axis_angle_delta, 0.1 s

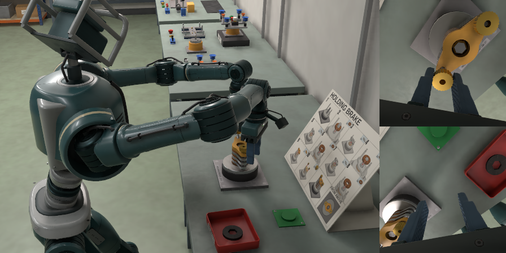R 500 -166 182, 1 1 -100, -68 -74 -1, 47. L 546 48 157, 1 0 -100, -97 -22 -1, 28. Base. Camera -27 -1226 883, 27 85 -46, 95 -31 -1

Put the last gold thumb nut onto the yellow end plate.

right position: 0.0 0.0 0.0
left position: 0.0 0.1 -0.3; gripper: 0.0
base: 0.0 0.0 0.0
